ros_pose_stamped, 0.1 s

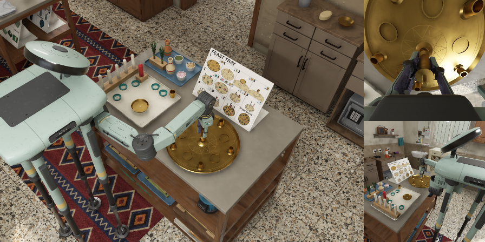R 590 -395 893, 0 0 -100, -42 -91 -1, 25. Base. Camera -315 -1086 2377, 46 43 -78, 69 -73 1
pose: {position: {x: 0.5901, y: -0.3955, z: 0.8926}, orientation: {x: -0.977, y: 0.213, z: -0.001, w: 0.003}}
gripper: {position: 0.0245}
base: {forward: 0.0000, left: 0.0000, turn_left: 0.000}

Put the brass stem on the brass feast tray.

pose: {position: {x: 0.5901, y: -0.3955, z: 0.8876}, orientation: {x: -0.977, y: 0.213, z: -0.001, w: 0.002}}
gripper: {position: 0.0154}
base: {forward: 0.0000, left: -0.0001, turn_left: 0.000}
